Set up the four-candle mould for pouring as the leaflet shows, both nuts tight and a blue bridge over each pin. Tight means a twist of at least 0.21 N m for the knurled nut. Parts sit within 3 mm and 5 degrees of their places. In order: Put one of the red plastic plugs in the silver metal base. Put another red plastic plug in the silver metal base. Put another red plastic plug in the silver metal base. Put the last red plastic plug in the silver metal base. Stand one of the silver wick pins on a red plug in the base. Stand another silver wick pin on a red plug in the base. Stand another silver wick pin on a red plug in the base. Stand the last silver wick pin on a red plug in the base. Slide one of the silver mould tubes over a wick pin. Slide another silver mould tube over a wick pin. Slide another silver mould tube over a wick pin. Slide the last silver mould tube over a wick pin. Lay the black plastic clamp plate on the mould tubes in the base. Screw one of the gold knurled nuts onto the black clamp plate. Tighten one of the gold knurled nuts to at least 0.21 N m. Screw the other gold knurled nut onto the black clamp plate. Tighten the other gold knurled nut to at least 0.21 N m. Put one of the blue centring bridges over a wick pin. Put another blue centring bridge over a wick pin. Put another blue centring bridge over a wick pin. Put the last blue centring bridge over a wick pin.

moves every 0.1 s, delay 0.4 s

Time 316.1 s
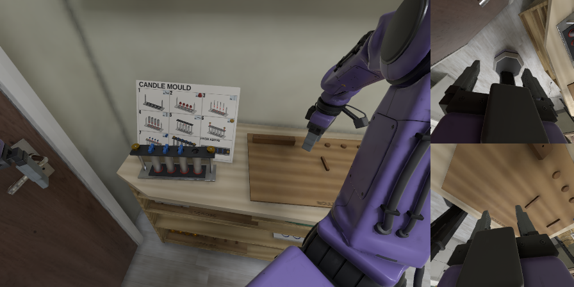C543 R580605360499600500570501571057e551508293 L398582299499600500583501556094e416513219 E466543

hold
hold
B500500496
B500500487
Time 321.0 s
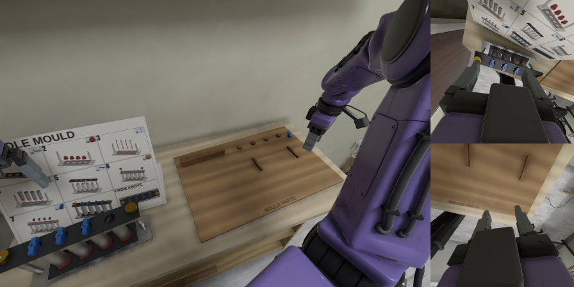C543 R580605360499600500570500572054e551508293 L398582299499600500583501556094e416513219 E466543

R505513536500486500500e494517539 L480500486
R507519547500482500500e494525549 L476501484
R508523556500478500500e502531553 L476501485
R509525560500476500500 L480501487
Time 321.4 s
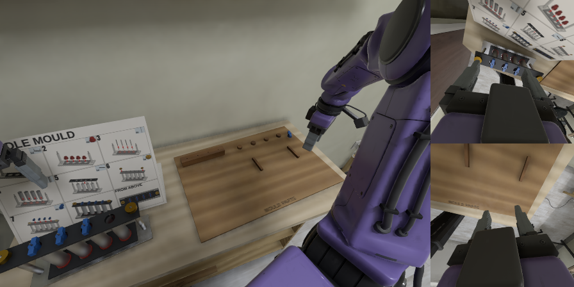C543 R580606363499600500567501574054e551509296 L396582298499600500583501556094e415513218 E466543

R510527562501476500500 L488500492
R511528562501476500500 L494499495
R511529563501475500500
R510529564501475500500
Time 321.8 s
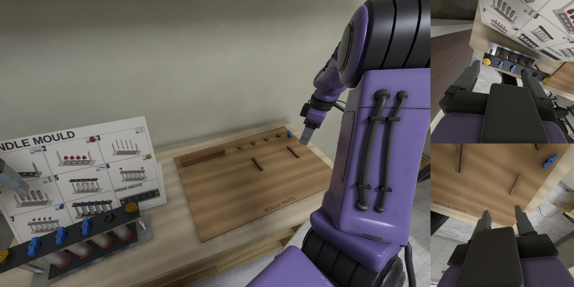C543 R583612378499600499550501587054e552518311 L389583293499600500583501556094e412514214 E466543

R509530561502477500500
R509530555502479500500
R508529539502485500500
R506526523
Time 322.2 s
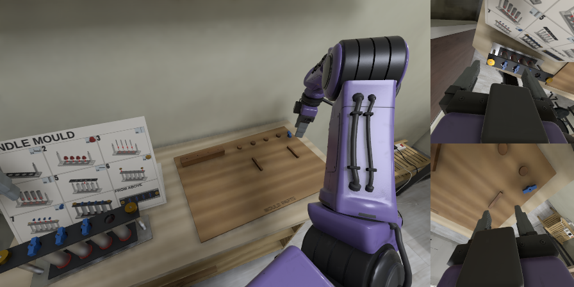C543 R585621398499600498525502597054e559533326 L387582292499600500583501556094e411514213 E466543

R503518510
L500500499
hold
hold
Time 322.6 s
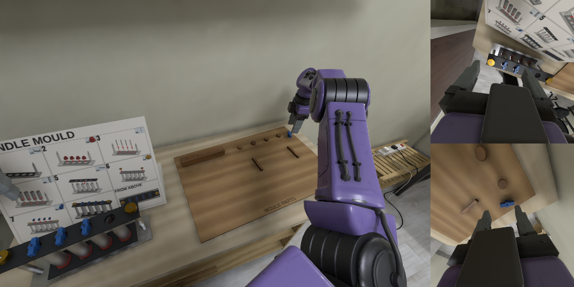C543 R588630412499600499507502600054e564552335 L387582292499600500583501556094e411514213 E466543

hold
hold
hold
R500500500
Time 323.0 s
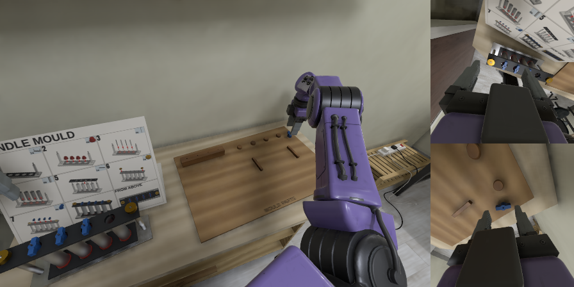C543 R588632413499600500506500600054e565554336 L388583292499600500583501556094e412514213 E466543

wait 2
R500508501500499500500
R500516501
R500521501
R500521501
R500515501
hold
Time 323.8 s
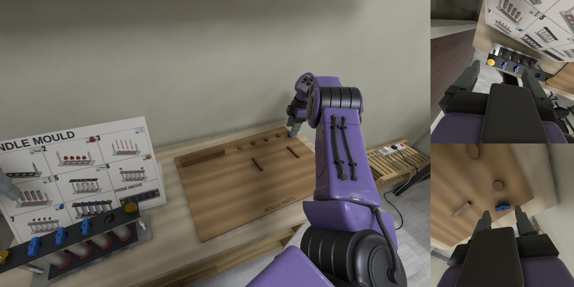C543 R588634413499600500505500600054e565555336 L388583292499600500583501556094e412514213 E466543

R500503500
hold
hold
R500500500500500500460
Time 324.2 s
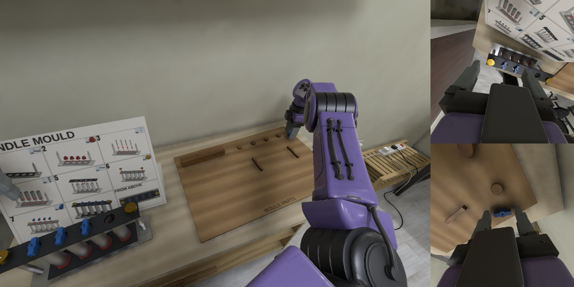C543 R588640413499600500505501600054e565558337 L388582292499600500583501556094e412514213 E466543

R500500500500500500460
R500500500500500500460
R500500500500500500490
R500500500500500500490
R500500500500500500490
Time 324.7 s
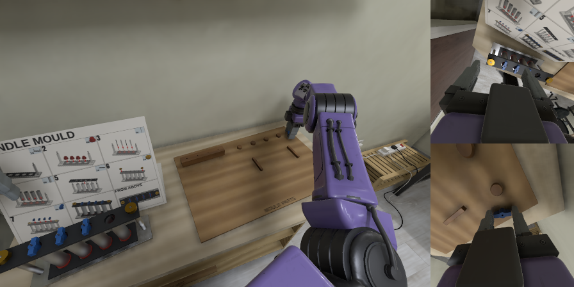C543 R588640413499600500505500600037e565559337 L388583292499600500583501556094e412514213 E466543

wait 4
R497488498
R492477495500499500500
R477470486500498500500
R462470474500496500500
R450475463499495500500
R444479456499495500500
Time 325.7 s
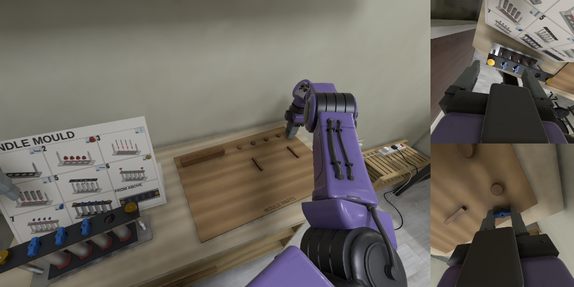C543 R587638413499600500505500600037e564556336 L388582292499600500583501556094e411514213 E466543

R442482453499495500500e465447468
R440484453499495500500
R440485453499495500500
R439486453499494500500
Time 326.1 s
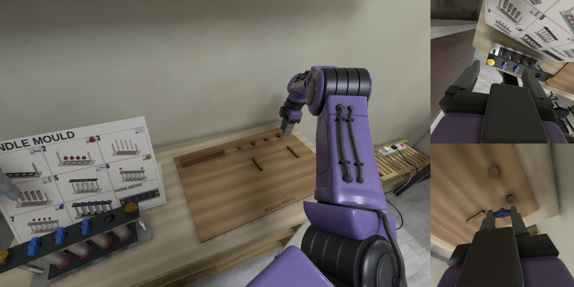C543 R574629404499600500500500600037e557538330 L388583292499600500583501556094e412514213 E466543

R439486454499494500500
R439486455499494500500
R438486456499494500500
R438486455499495500500e470480462
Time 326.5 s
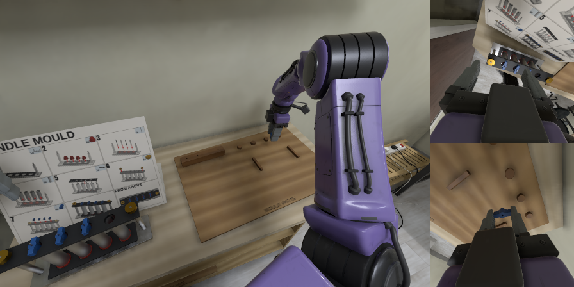C543 R555624390499600500494500600037e546524319 L388582292499600499583501556094e412514213 E466543

R438486455499495500500e471482461
R439486454499495501500e473485460
R439486454499494501500
R439486454499494501500
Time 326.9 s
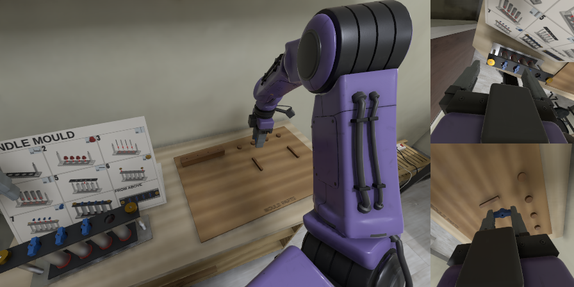C543 R536620376500600500488500599037e537516307 L388582292499600499583501556094e412514213 E466543

R439486454499494500500
R439486454499494500500
R439486454499494500500
R439486454499494500500e493495470
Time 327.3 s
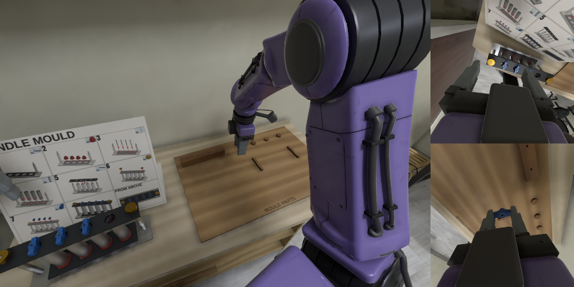C543 R517615362499600500483500598037e529511294 L388582292499600499583501556094e412514213 E466543

R439487454499495501500e502495480
R438487455499495501500e508495490
R438486455499494501500e508497495
R437486454499494501500e507498501
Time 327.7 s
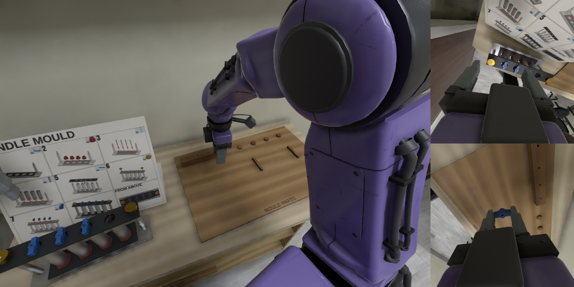C543 R498611348500600500476500597037e524509282 L388582292499600500583501556094e412514213 E466543

R436486453499494501500e504500508
R434486454499494501500e500503515
R434487455499494501500e494506521
R433486455499495501500e489509524
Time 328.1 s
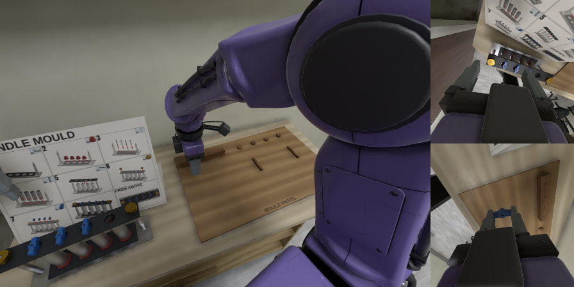C543 R479607334500600500471500596037e526508279 L388582292499600500583501556094e412514213 E466543

R435485454499495501500e483511520
R437484453499495501500e478513518
R440484453500495501500e475516516
R445486456500495501500e473517515
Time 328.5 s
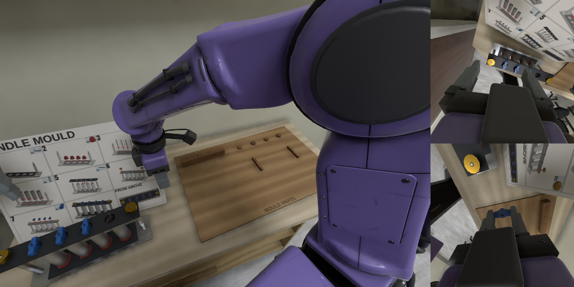C543 R459603320500600500465500594037e525509284 L388582292499600500583501556094e412514213 E466543

R457494467500496501500e477517514
R471501478
R484505489
hold
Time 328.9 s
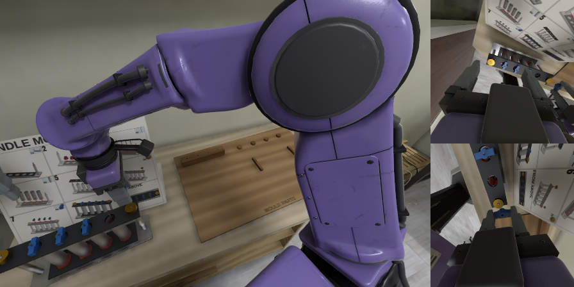C543 R440598305500600500460500592037e517514289 L388582292499600500583501556094e412514213 E466543

hold
hold
hold
hold
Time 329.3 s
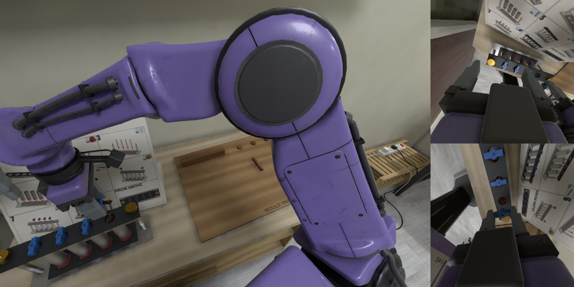C543 R433598300500600500458500591037e513517290 L388582292499600500583501556094e412514213 E466543

hold
R501501500
R501503501
R502505501
R502507502
R502507502
R502507502
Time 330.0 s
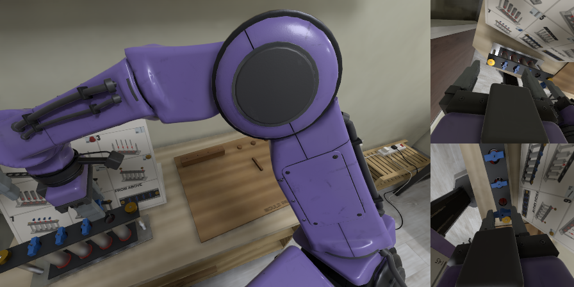C543 R433599300499600500458500591037e512517291 L388582292499600500583501556094e412514213 E466543

R501507502
R501507502499499500500
R501507502
R501507501
